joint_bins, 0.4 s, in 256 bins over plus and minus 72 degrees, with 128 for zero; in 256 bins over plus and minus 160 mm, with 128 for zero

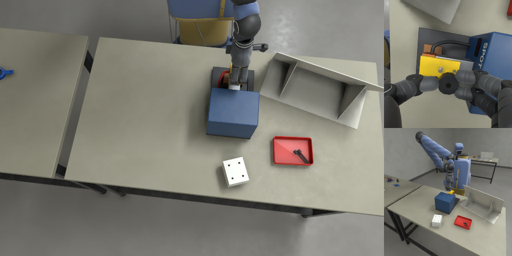R joints 143 13 -116 119 -53 37 -161, 567 66 193, 2 0 -100, 100 -5 2, 24, tips 0 -25 158, 15 21 160, -15 21 160. Torso joints 495. Base. Camera 1124 -106 1192, -32 0 -95, 3 100 -1

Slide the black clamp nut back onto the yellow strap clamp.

128 127 129 130 130 127 118 15 128 128 128 128 128 128 128 128 128 128 128 128 128
